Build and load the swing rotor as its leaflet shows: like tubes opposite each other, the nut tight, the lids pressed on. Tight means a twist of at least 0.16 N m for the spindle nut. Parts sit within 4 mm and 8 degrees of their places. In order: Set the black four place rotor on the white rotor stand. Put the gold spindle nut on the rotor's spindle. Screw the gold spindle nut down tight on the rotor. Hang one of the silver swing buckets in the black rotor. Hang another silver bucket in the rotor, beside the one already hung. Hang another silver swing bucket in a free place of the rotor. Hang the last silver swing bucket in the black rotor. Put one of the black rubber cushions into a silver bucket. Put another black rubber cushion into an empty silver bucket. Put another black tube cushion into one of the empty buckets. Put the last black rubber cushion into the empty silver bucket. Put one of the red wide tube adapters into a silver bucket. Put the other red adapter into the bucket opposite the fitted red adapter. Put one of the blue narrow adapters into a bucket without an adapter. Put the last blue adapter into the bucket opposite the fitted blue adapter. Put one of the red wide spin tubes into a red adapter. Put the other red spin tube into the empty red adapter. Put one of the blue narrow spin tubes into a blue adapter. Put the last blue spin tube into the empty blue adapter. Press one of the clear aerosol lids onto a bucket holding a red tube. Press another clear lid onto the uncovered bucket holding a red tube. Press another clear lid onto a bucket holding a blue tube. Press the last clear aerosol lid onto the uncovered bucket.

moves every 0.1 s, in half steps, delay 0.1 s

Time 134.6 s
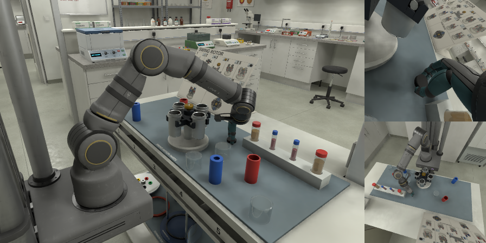C525 R545611454501600499511501599029t513519604i518561605m503560605e478531409

R500476500
R500452500500498500500
R497424500500496500500
R493406498500492500500
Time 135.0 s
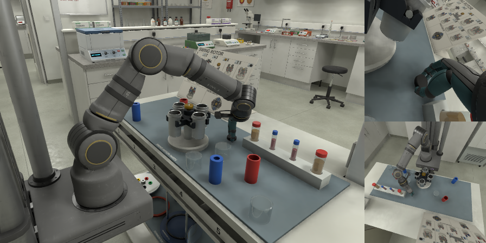C525 R545606454501600499510501599029t513518604i518561605m503560605e476529408

R479394496500490500500
R464392493500490500500
R442398488498490501500
R422410483498490501500
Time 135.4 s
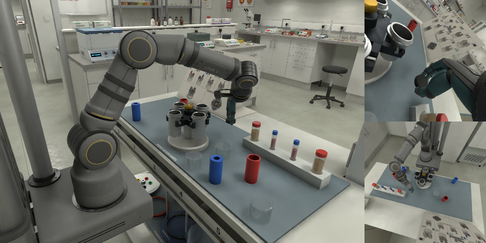C525 R540587453501600499504501600029t513518604i518561605m503560605e468523403

R404428480500490503500
R393442478501488502500
R388454475501488502500
R385462475498488501500
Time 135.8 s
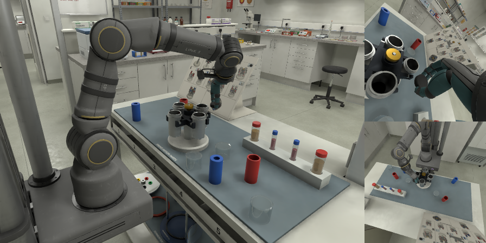C525 R522573450501600499497501600029t513518604i518561605m503560605e452517392

R386470476498490501500
R390482478498490501500
R404504480498488501500
R423528485500488503500
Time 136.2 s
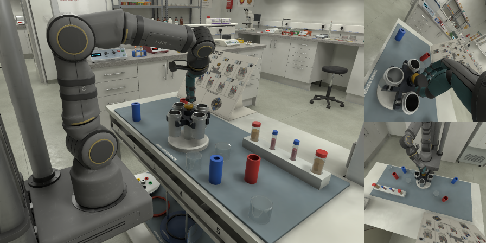C525 R501568445502600499491501600029t513518604i518561605m503560605e437517379

R451542490500490503500e481508469
R476544496
R493530498498496501500
hold
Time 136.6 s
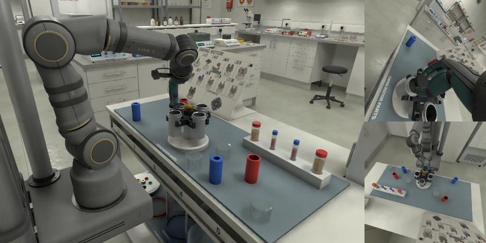C525 R492575443501600499486501599029t513518604i518561605m503560605e435518375

hold
hold
R504502499t500509499i499495499
R505504496t500507499i499496499
R505506496t500506500i499497500
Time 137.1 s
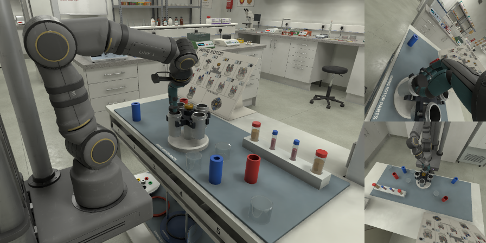C525 R492577443501600499485502599029t513518604i518561605m503560605e435518376

R503508497t500505499i500497500m501498499
Rt500504500i500498500
Rm500499500
R503500500t500503500m500499500
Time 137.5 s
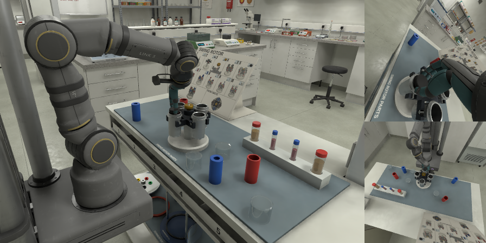C525 R493578443501600499485502599030t513518605i518561605m504560605e435518376

hold
hold
R503500500i500498500
hold
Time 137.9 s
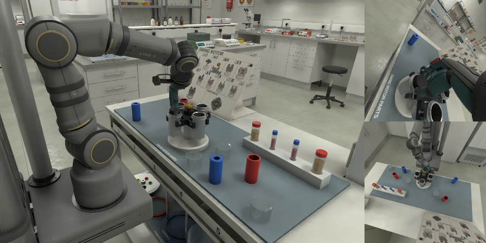C525 R493578443501600499485502599031t513517605i518561605m503560605e436518376

hold
R504498502t500503499
hold
hold
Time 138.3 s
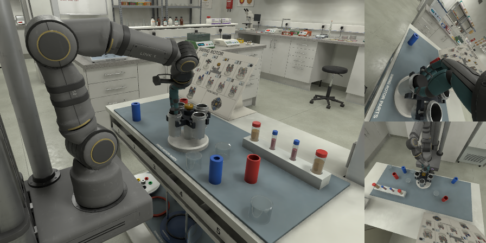C525 R493578443501600499485502599031t513517605i518561606m504560605e436518376

hold
R500500500
hold
R500500500
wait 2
Rt500501500i500499500m500499500
Rt500500501i500499500m500499500
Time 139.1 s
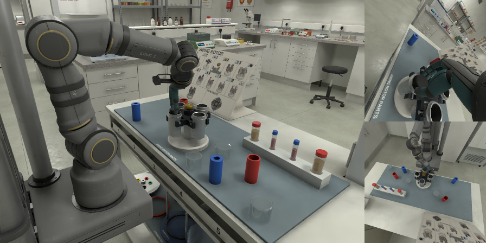C525 R493578443501600499485502599031t513517604i518562606m503560605e436518376

Rt500499500i500501500m500501500
Rt500499500i500502500m500502500
Rt500498499i500503500m500503500
Rt500497500i500503500m500504500
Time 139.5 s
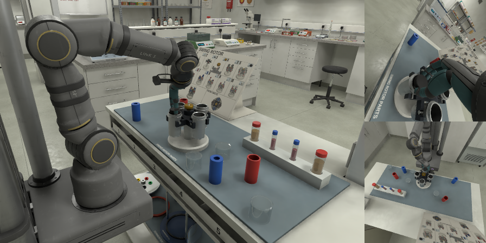C525 R493578443501600499485502599035t512516605i518563606m503562605e436518376

Rt500496500i500504500m500505500
hold
hold
hold
hold
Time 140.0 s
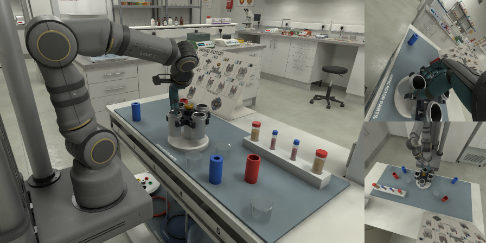C525 R493578443501600499485502599043t512512605i518567606m503567605e436518376

hold
R501480502
R502462509500502500500t500498500i500502500m500502500
R504460537500508500500t500496500i500503500m500504500
R510472569500512500500
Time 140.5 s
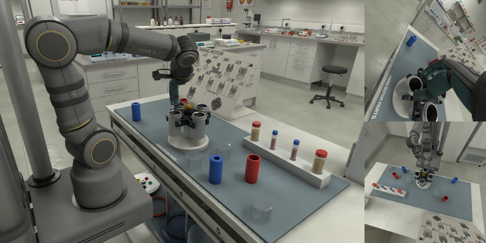C525 R493572445501600499487502599046t512510605i518569606m503569605e436518376

R511490596500516500500m500502500
R512504608500518500500
R512514614503518500500
R514518617503518500500
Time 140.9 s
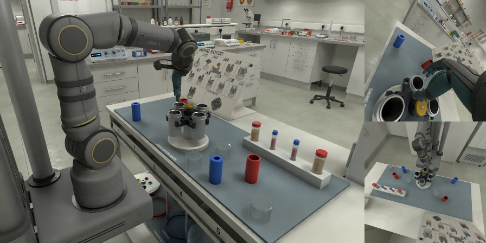C525 R495572464500600498498502600049t512508605i518570606m503571605e442516385

R514518617502518499500
R514518617502518499500
R513518615502518499500
R513520615502518499500
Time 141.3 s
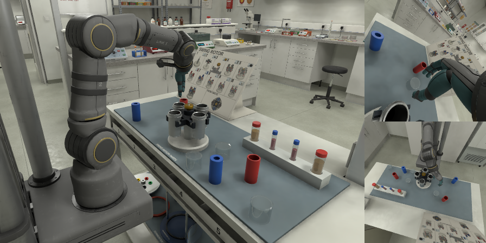C525 R498576486500600498509502600050t512508605i518570606m503571605e451518399

R513520612503518497500
R511522606503516497500
R510524595503518500500
R508526581503518500500
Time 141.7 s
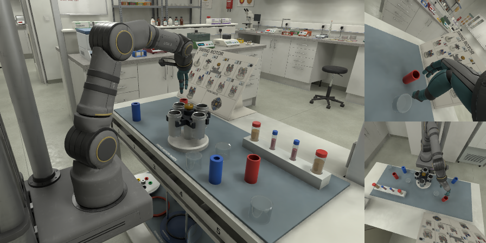C525 R500580506500600498520502598050t512508605i518570606m503571605e457523413

R506530559502516499500
R506530539502512499500
R505520519
hold
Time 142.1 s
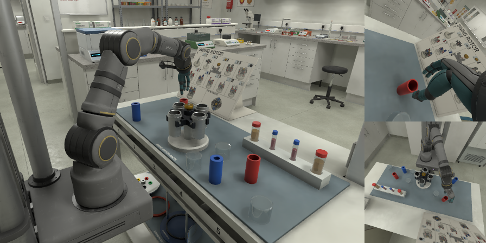C525 R500585515500600498528502596050t512508605i518570606m503571605e459527420

hold
R502500499502500499500
hold
hold
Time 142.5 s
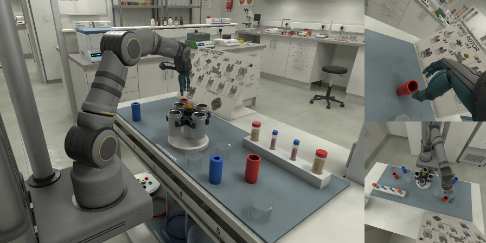C525 R501585515501600499528501596050t512508605i518570606m503571605e459527420

R500516497
R499532496498500501500
R499542496
R500538497
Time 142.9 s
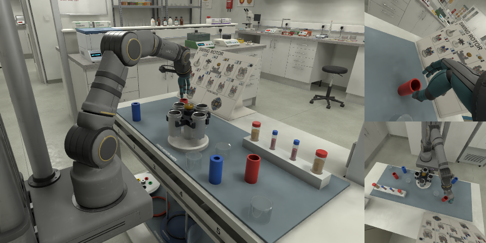C525 R500590515500600498528502596050t512508605i518570606m503571605e459528421

R500530497
R500520497t501503500i500498500m500497500
R502512499t501509500i500492500m500492500
R502506499t500512500i500489500m500488500
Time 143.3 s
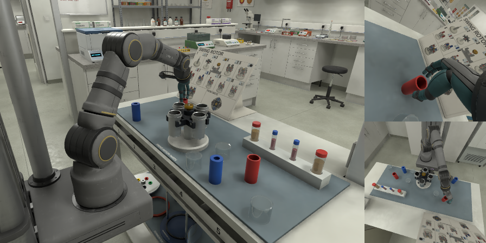C525 R500595515500600498528502596044t513511605i518568606m503568605e460528421

Rt500511500i500488500m500488500
Rt500504500i500494500m500495500
Rt500502499i500497499m500500499
Rt501510498i500494498m500499499
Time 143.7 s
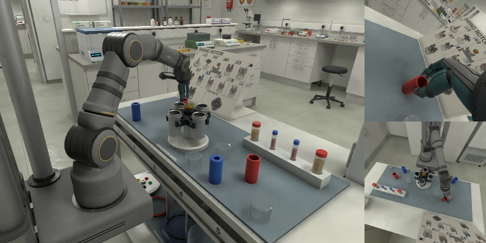C525 R500595515500600498528502596032t513516605i518560606m503560606e460528422

Rt501516496i499491497m500496498
Rt501515497
Rt501511498i499493498m500497499
hold
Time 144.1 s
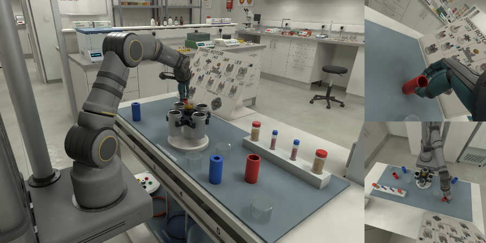C525 R500595515500600498528502596030t513517604i518560605m503560605e460529422

R500498497
hold
hold
hold
R502476496
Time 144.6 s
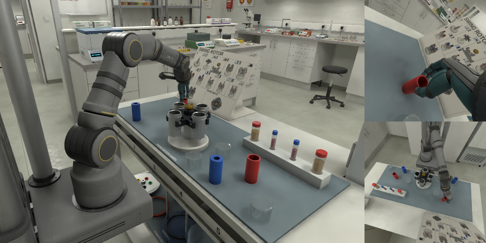C525 R500595515500600498528502596030t513517604i518560605m503560605e459528421

R501454492
R501432476
R499422457
R499418432
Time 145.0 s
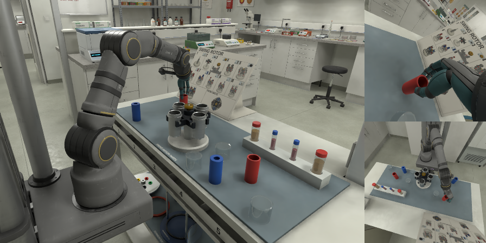C525 R500586512500600498528501596030t513517604i518560605m503560605e457525417

R495420414t501512497i500492498m501496499
R494424403t501513497i500491498
R492428401t501515497i500490498m501495499
R493430398t501516497i499489498
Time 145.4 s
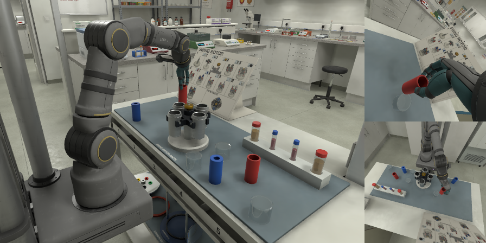C525 R499572496501600499528501596030t513518604i518560605m503560605e451518402

R494432397
R494436397
R494444400
R494460407
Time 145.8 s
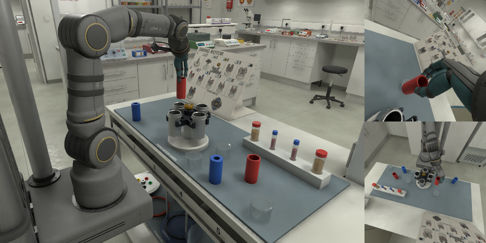C525 R497559478501600499528501596030t513518605i518560605m504560605e444516387

R495478417
R498504440
R498522466
R502522486
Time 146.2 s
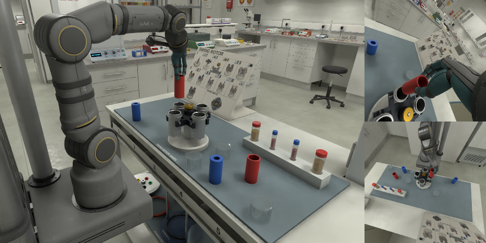C525 R496557464500600499528501596030t513518605i518560605m504560605e439517379

R502512496500500500500
hold
hold
hold
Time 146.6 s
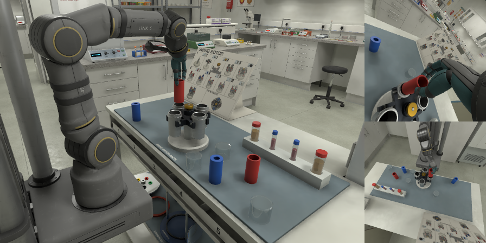C525 R496559463501600499528501596030t513518605i518560605m504560605e438517379

hold
hold
R503500500
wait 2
R503506503
R503514503499500498500
R503522503
R503528500
